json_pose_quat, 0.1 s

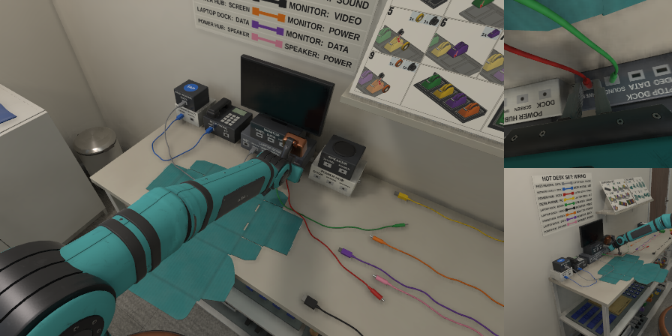R 821 99 859, 76 11 -64, -14 99 0, 19. Camera 226 -213 1555, 53 43 -73, 66 -76 3
{"arm": {"position": [0.821, 0.099, 0.859], "rotation": [0.421, -0.064, 0.904, 0.030], "gripper": 0.019}}

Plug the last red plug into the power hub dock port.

{"arm": {"position": [0.806, 0.091, 0.882], "rotation": [0.417, -0.048, 0.907, 0.023]}}
